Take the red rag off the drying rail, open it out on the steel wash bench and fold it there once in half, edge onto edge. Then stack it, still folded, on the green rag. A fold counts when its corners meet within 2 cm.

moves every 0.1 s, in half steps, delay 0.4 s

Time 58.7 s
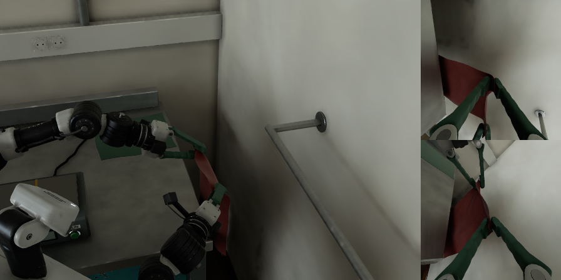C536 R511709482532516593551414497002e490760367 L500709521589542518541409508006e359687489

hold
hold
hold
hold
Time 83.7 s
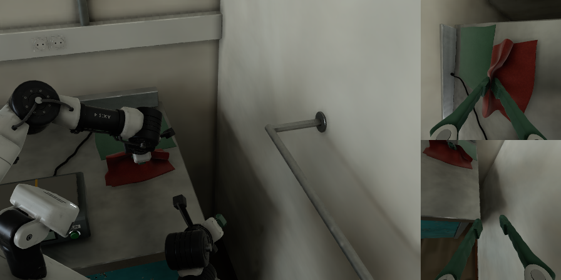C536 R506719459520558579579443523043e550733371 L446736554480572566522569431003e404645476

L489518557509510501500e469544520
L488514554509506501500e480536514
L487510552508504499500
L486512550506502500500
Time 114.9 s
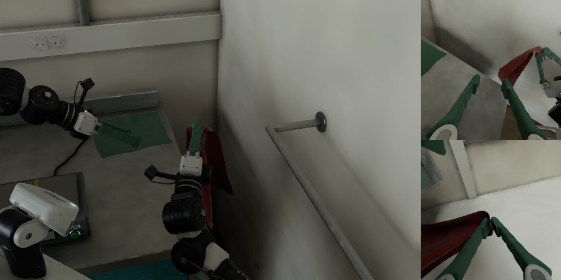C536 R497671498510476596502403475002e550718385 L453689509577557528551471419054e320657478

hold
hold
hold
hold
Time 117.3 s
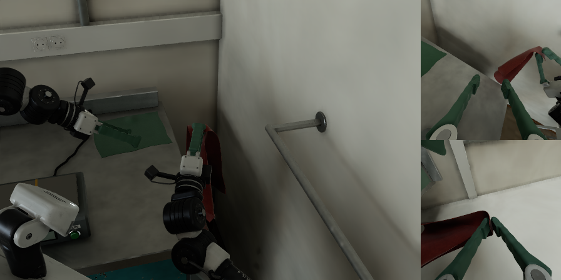C536 R497671498510476596502403475002e550718384 L453689509577557528551472419054e321657478

hold
hold
hold
hold
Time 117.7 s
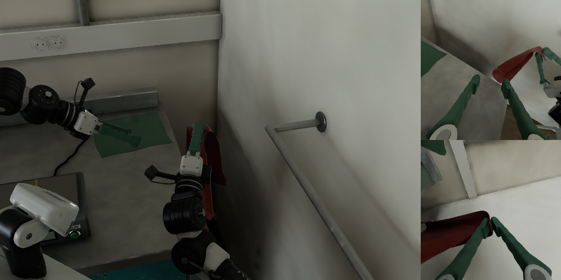C536 R497671498510476596502403475002e550718384 L453689509577557528551472419054e321657478

hold
hold
hold
hold
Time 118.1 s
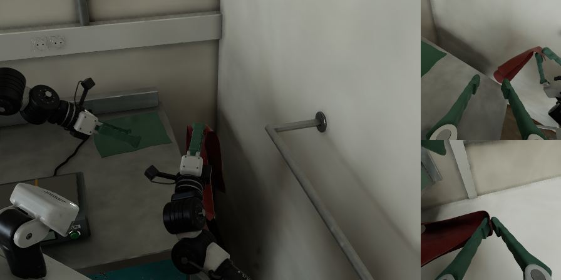C536 R497671498510476596502403475002e550718384 L453689509577557528551472419054e321657478

hold
hold
hold
hold
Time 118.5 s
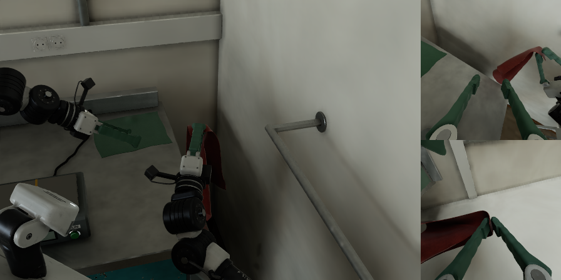C536 R497671498510476596502403475002e550718384 L453689509577557528551472419054e321657478

hold
hold
hold
hold
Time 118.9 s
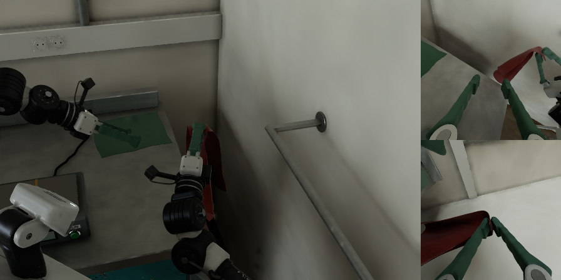C536 R497671498510476596502403475002e550718384 L453689509577557528551472419054e321657478

hold
hold
hold
hold
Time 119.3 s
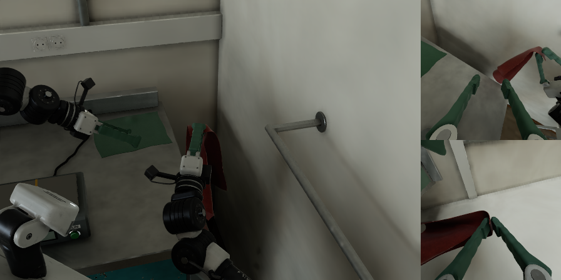C536 R497671498510476596502403475002e550718384 L453689509577557528551472419054e321657478

hold
hold
hold
hold
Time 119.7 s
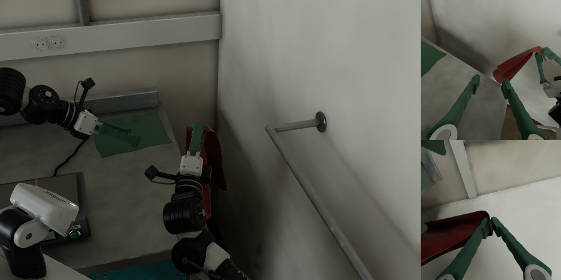C536 R497671498510476596502403475002e550718384 L453689509577557528551472419054e321657478

hold
hold
hold
hold
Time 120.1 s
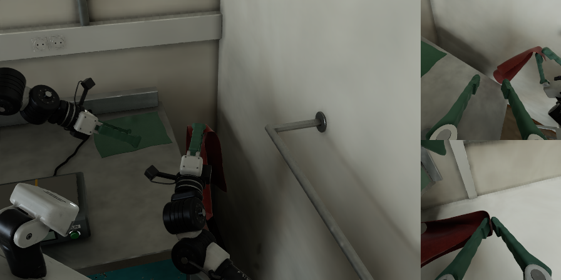C536 R497671498510476596502403475001e550718384 L453689509577557528551472419054e321657478

hold
hold
hold
hold
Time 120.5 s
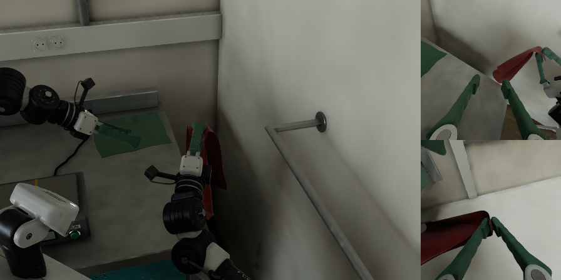C536 R497671498510476596502403475002e550718384 L453689509577557528551472419054e321657478

hold
hold
hold
hold
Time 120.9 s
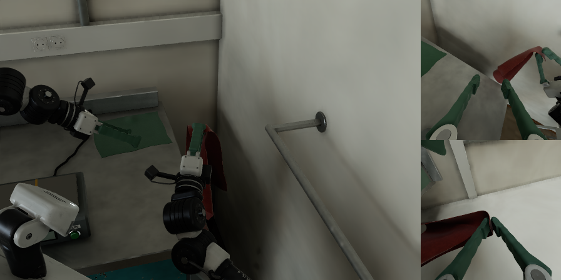C536 R497671498510476596502403475002e550718384 L453689509577557528551472419054e321657478

hold
hold
hold
hold
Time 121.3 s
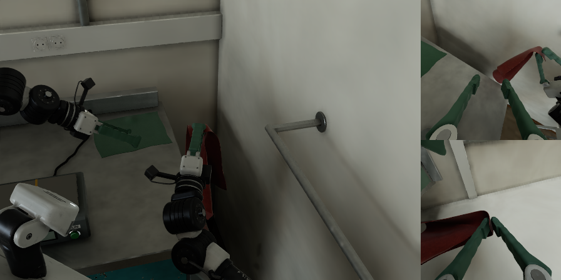C536 R497671498510476596502403475002e550718384 L453689509577557528551472419054e321657478

hold
hold
hold
hold
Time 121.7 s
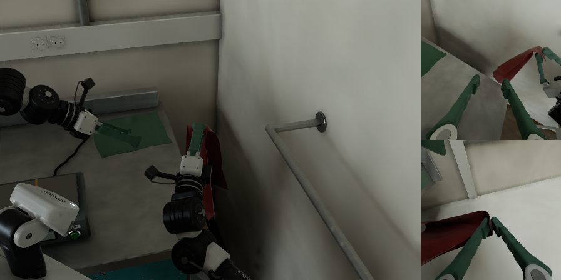C536 R497671498510476596502403475002e550718384 L453689509577557528551472419054e321657478

hold
hold
hold
hold
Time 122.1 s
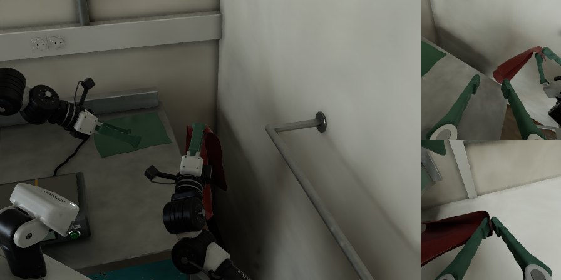C536 R497671498510476596502403475002e550718384 L453689509577557528551472419054e321657478

hold
hold
hold
hold
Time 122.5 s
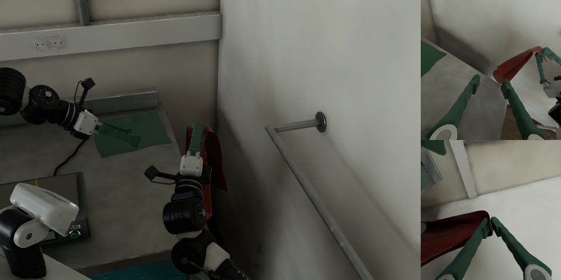C536 R497671498510476596502403475002e550718384 L453689509577557528551472419054e321657478

hold
hold
hold
hold
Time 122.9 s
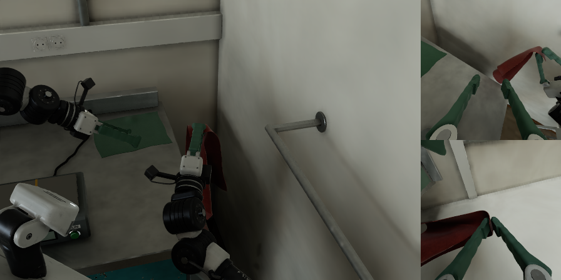C536 R497671498510476596502403475002e550718384 L453689509577557528551472419054e321657478

hold
hold
hold
hold
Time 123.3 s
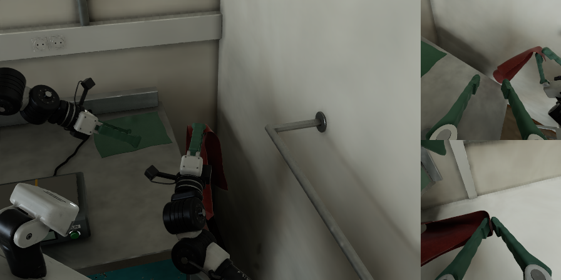C536 R497671498510476596502403475002e550718384 L453689509577557528551472419054e321657478

hold
hold
hold
hold
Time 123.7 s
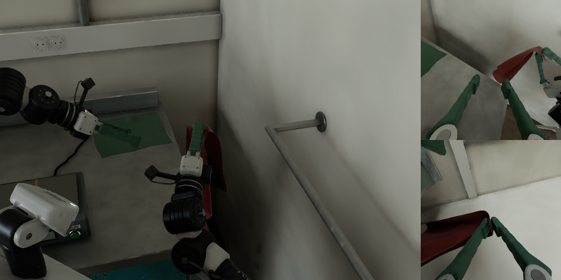C536 R497671498510476596502403475002e550718384 L453689509577557528551472419054e321657478

hold
hold
hold
hold
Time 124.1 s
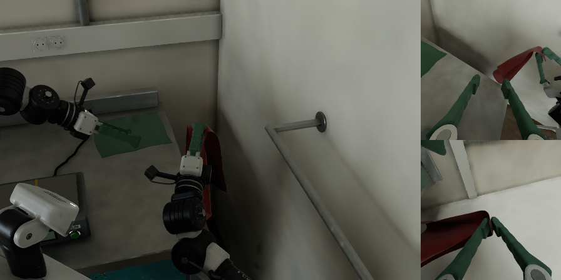C536 R497671498510476596502403475002e550718384 L453689509577557528551472419054e321657478

hold
hold
hold
hold
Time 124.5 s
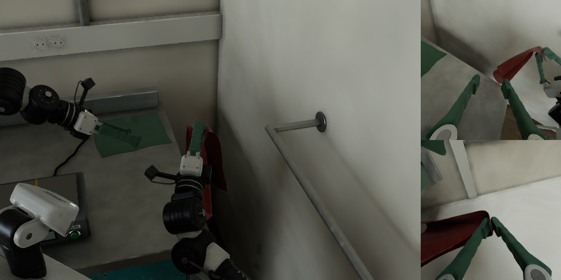C536 R497671498510476596502403475002e550718384 L453689509577557528551472419054e321657478

hold
hold
hold
hold
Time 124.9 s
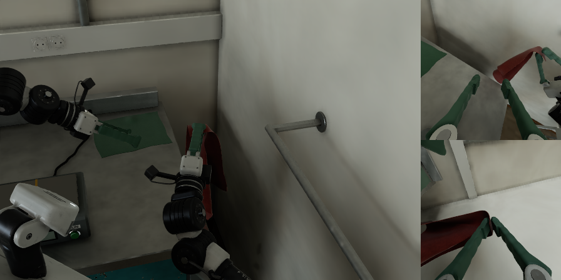C536 R497671498510476596502403475002e550718384 L453689509577557528551472419054e321657478

hold
L512506493476480487500
L526512488452458473500
L531514486443450468500e510518509
L529514485443452466500e514510508
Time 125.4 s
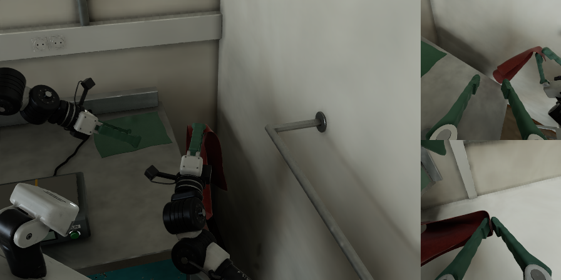C536 R497671498510476596502403475002e550718384 L453689509577557528551472419054e321657478

L529514485443452466500
L529512487443452466500
L529514487443452468500
L527514488445452467497
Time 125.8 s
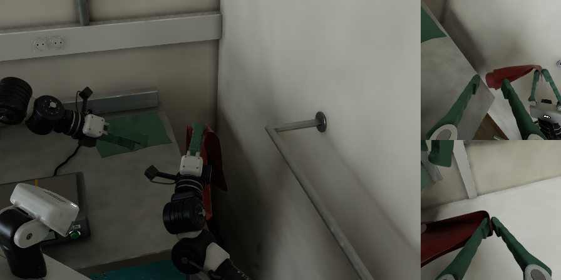C536 R497671498510476596502403475002e550718384 L457691507578554532561443445054e323660479

L529514487445452465500
L528516490444454463500e540506515
L529516492447456460500e539514513
L529518492448458457500e535520515
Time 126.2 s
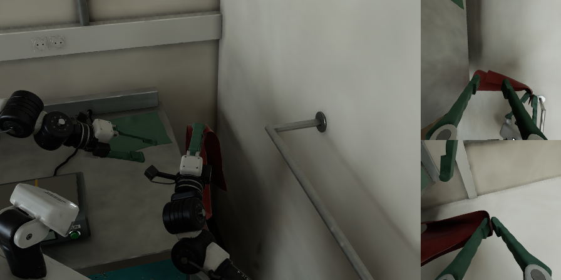C536 R497671498510476596502403475002e550718385 L464694504578548539551414504054e328662482

L530520493450460457500
L528520496450460457500
L528520494452460456497
L528518496452460456500
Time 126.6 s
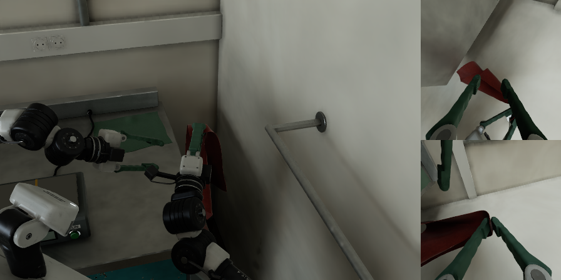C536 R497671498510476596502403475002e550718384 L470698502577543547516416552051e337665485

L529518498454462457500e557522511
L529520504460466461500e556520507
L529518510469470469500
L530518517476474475497
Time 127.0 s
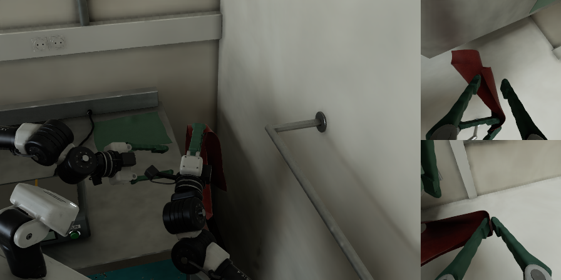C536 R497671498510476596502403475002e550718384 L476702501575537555472442577048e346671488

L529514521484480478500
L527514528489484483500
L527514533493484486500
L527514528496486489500e526510501
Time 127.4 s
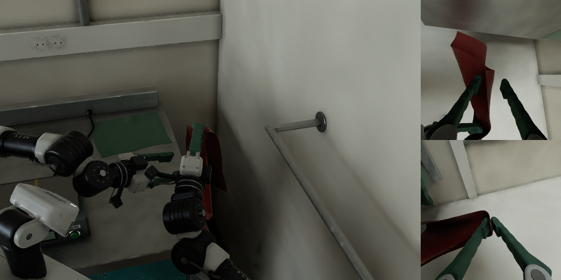C536 R497671498510476596502403475002e550719384 L483706502570534563442476578046e358676490

L517508517497492492500e513502500
hold
hold
hold
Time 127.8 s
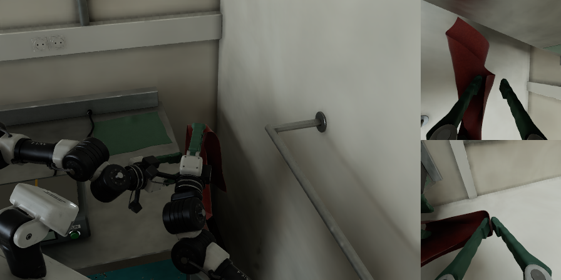C536 R497671498510476596502403475002e550718384 L489709509565531569430490571045e366682490

hold
hold
L501500497
hold
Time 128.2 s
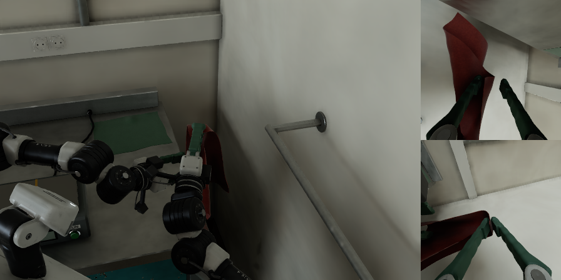C536 R497671498510476596502403475002e550718384 L490710510564530570428492569045e367682490

L501500497
hold
hold
hold
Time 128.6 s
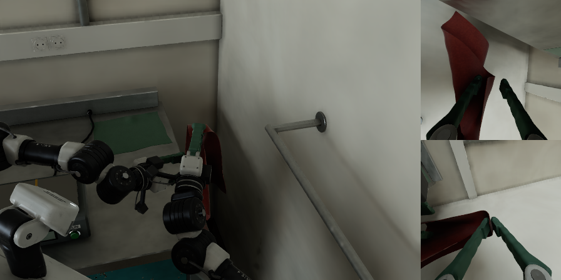C536 R497671498510476596502403475002e550718384 L490710510565530570428492569045e367682490

hold
hold
hold
hold
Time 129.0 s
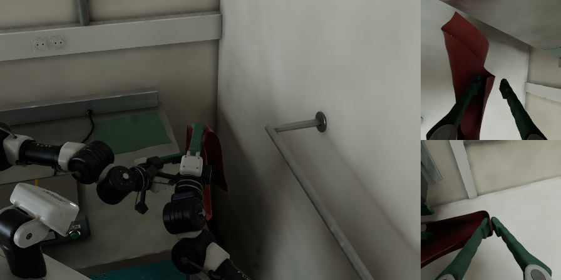C536 R497671498510476596502403475002e550718384 L491710510565530570428492569045e368683490

hold
hold
hold
hold
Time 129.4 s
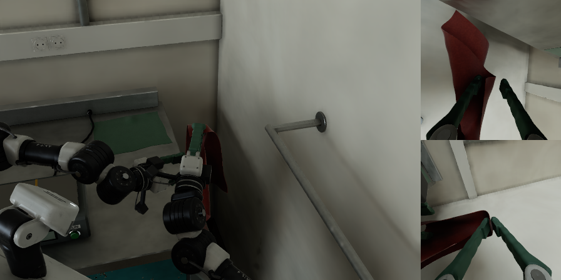C536 R497671498510476596502403475002e550718384 L491710510565530570428492569045e368683490

hold
hold
hold
hold
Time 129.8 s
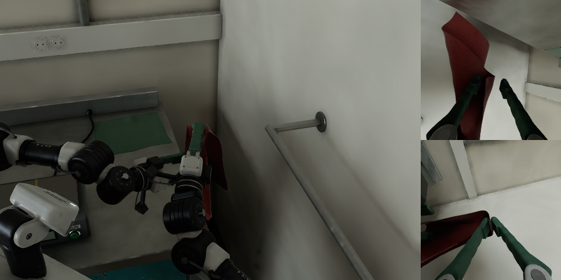C536 R497671498510476596502403475002e550718384 L491710510565530570428492569045e368683490

hold
hold
hold
hold
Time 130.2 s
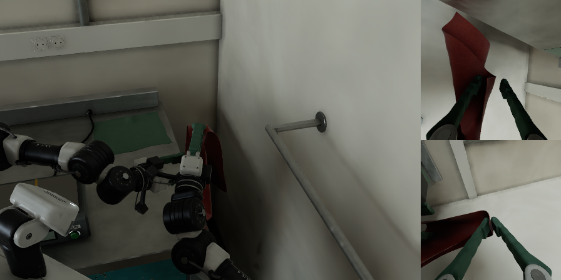C536 R497671498510476596502403475002e550718384 L491710510565530570428492569045e368683490

hold
hold
hold
hold
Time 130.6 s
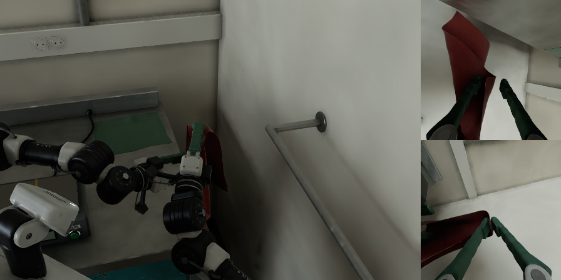C536 R497671498510476596502403475002e550718384 L491710510565530570428492569045e368683490

hold
hold
hold
hold
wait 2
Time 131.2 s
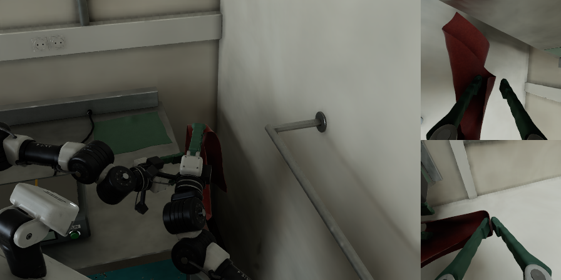C536 R497671498510476596502403475002e550718384 L491710510565530570428492569045e368683490

hold
hold
hold
hold
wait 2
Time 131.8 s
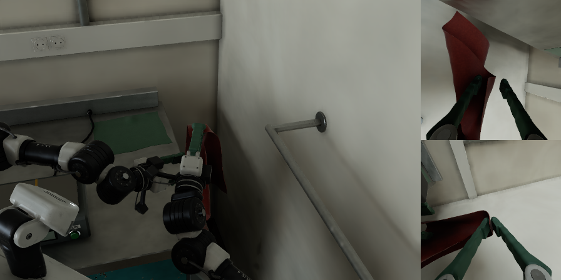C536 R497671498510476596502403475002e550718384 L491710510565530570428492569045e368683490

hold
hold
hold
hold
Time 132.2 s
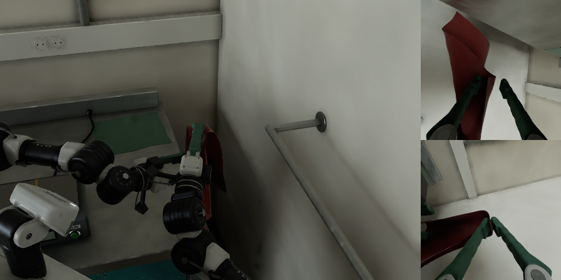C536 R497671498510476596502403475002e550718384 L491710510565530570428492569045e368683490

hold
hold
hold
hold
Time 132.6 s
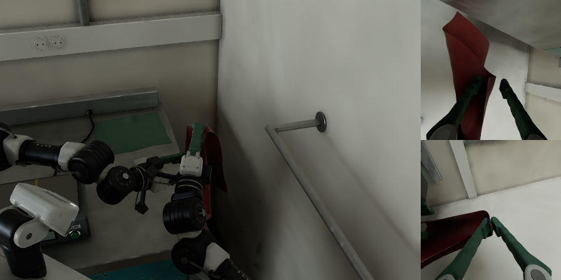C536 R497671498510476596502403475002e550718384 L491710510565530570428492569045e368683490

hold
hold
hold
hold
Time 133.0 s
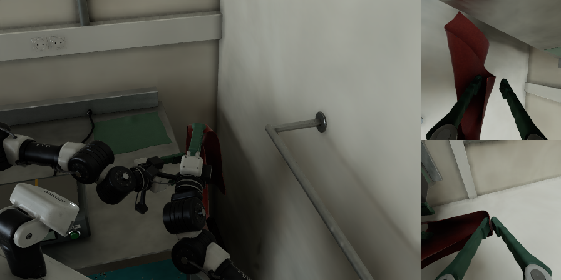C536 R497671498510476596502403475002e550718384 L491710510565530570428492569045e368683490

hold
hold
hold
hold
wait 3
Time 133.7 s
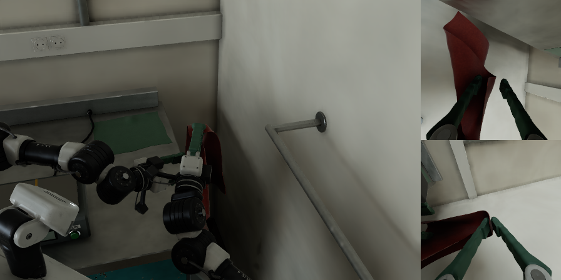C536 R497671498510476596502403475002e550718384 L491710510565530570428492569045e368683490

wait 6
L502500499500500500484
L501498497500500500469
hold
L499500498500500500460
L501500497
L501500497
hold
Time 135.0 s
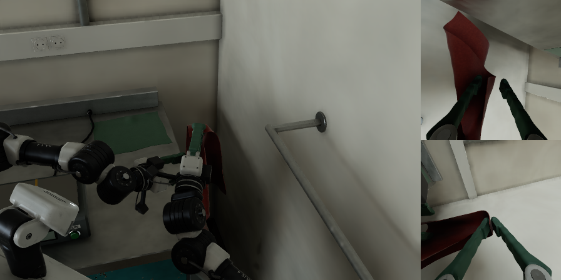C536 R497671498510476596502403475002e550718384 L491710509565530570428492569041e368683490

R502500499498500501500 L503498501503502501500
R511504496497502503500 L513494512510510511500
R523508492495502508500e512498491 L524488525520520520500
R529512492493504509500e515498488 L531482531523526523500
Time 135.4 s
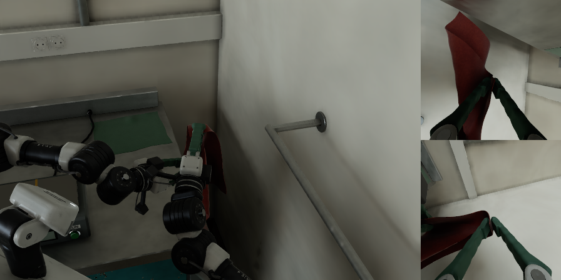C536 R497671498510476596502403475002e550718384 L491710509565530570428492569002e368683490

R528510490493504509500e512498487 L531480531523528523500
R526512488493504509500 L527482528525530523500
R524516489493504509500 L523484523525528523500
R521520488491504512500 L518488519525528523500
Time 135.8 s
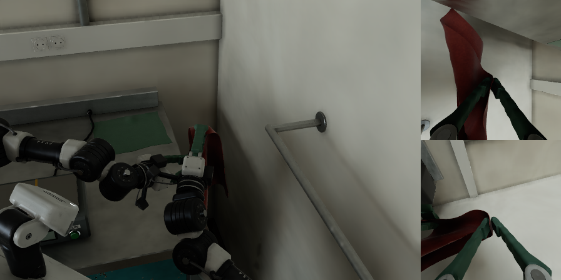C536 R499671498511477597504403477002e551718383 L493709511566530569432484572002e367678490

R520520486492502514500 L514490516527526522500e489472500
R520522486492502514500 L510490511528526519500e490470497
R518524485492502514500 L511492507528526519500
R515526484490502514500 L508492505527526520500
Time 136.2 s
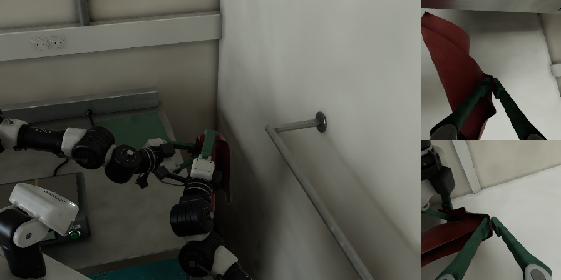C536 R505674495515484597510402482002e553719380 L499705517574530560453460578002e365670490

R515526484490502514500 L508494505527526520500
R515526484490502514500 L507494506529526521500
R517526483492504514500 L507494506529526521500
R513530484492504514500 L506496504527526520500
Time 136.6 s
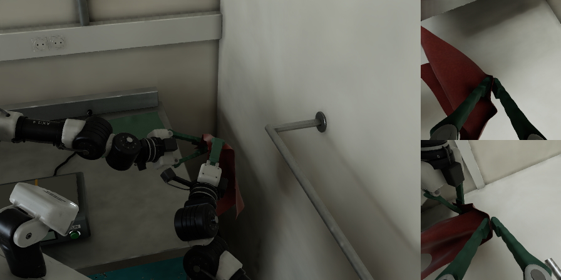C536 R509679492518491598519403487002e555721377 L502703520580531551476438575002e363664489

R512534485490502514500 L503502503528526519500e503478497
R507542485488504515500 L501506502530526517500
R501550485489504517500 L498512501530526517500
R498554488491504516500 L494518500530526517500
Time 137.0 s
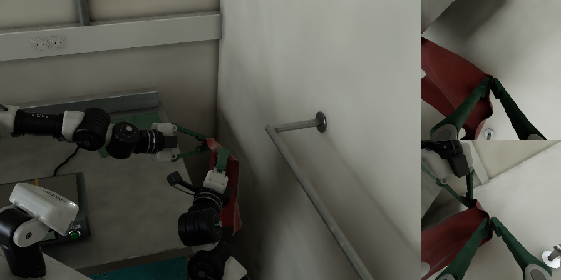C536 R513685488521500598530405494002e556724373 L504701522584534541503420560002e363660489

R498560488491506516500 L493522498531526516500
R495562487489506517500e501500502 L493524498531526514500e499488498
R496558489489506517500 L493522498528524513500
R499534492 L496512500518514508500
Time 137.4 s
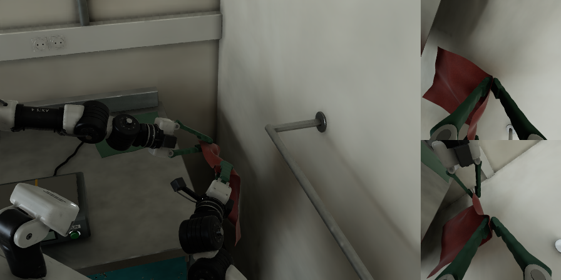C536 R514694485522510597541409500002e554729370 L504702522587538532525411539002e363656488

R499512498 L498504501506504504500
R500500500498500501500
R500500500
hold
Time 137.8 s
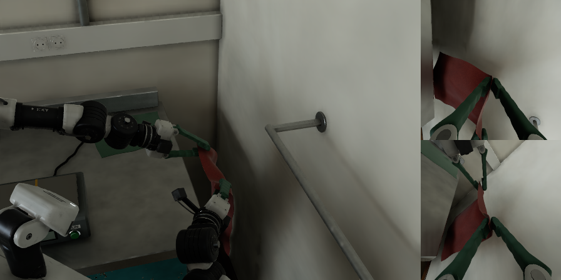C536 R513707482524520595552415505002e554730370 L503707522588542525540409512002e362654488

hold
hold
hold
hold
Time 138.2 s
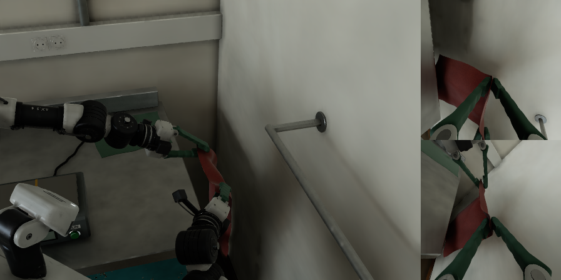C536 R514708482525521595553415505002e554731369 L502708522587543524542410509002e363654488

L498500501
hold
hold
hold
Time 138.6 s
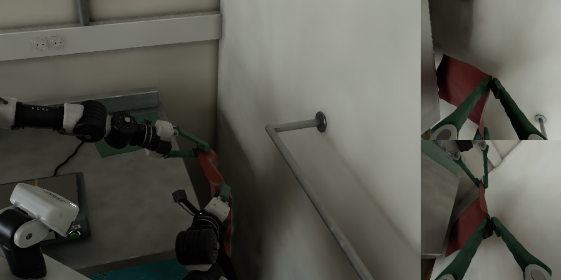C536 R513708482524521595553415505002e554731369 L503708522587543524542410509002e363654488

hold
hold
hold
hold
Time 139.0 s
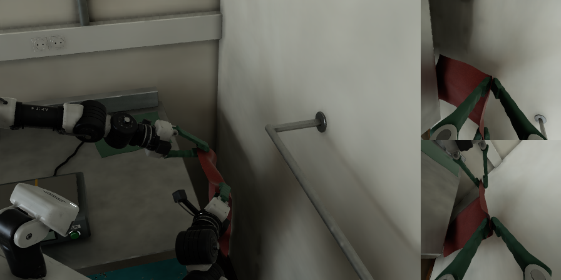C536 R513708482524521595553415505002e554731369 L502708522587542524542410509002e362654488

hold
hold
hold
hold
